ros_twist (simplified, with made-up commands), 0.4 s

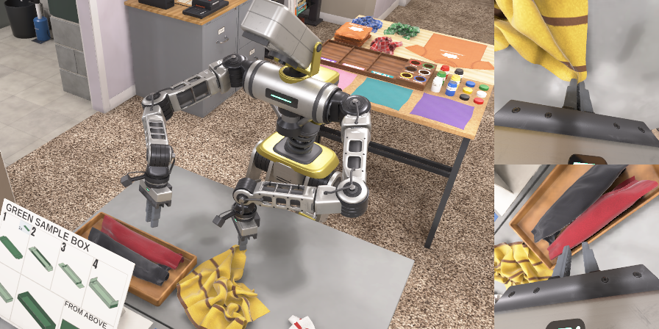R 575 -124 937, 24 2 -97, -34 -94 -10, 22. L 421 92 847, 1 0 -100, -60 -80 -1, 2. Base. Camera 1328 688 1952, -67 -44 -59, -58 81 5

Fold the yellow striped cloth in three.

right_twist: {linear: {x: 0.000, y: 0.000, z: 0.000}, angular: {x: 0.00, y: 0.00, z: 0.00}}
right_gripper: {position: 0.022}
left_twist: {linear: {x: -0.107, y: 0.049, z: 0.009}, angular: {x: 0.00, y: 0.00, z: 0.29}}
left_gripper: {position: 0.003}
cmd_vel: {linear: {x: 0.000, y: 0.000}, angular: {z: 0.000}}
